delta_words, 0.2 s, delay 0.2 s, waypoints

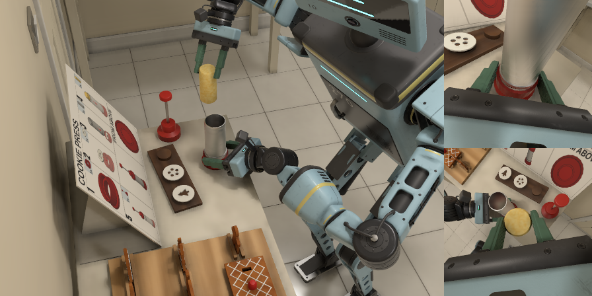R -43 904 1183, -25 81 -53, -91 0 42, 44. L -25 1108 1091, -78 37 51, 55 1 83, 67. Base. Camera 1135, 0 71 71, 100 1 0

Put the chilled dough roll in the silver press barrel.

R right 4 up 24 near 22 tipnear 1 cw 5 close 6 L right 0 tipright 1 close 9 B500500500
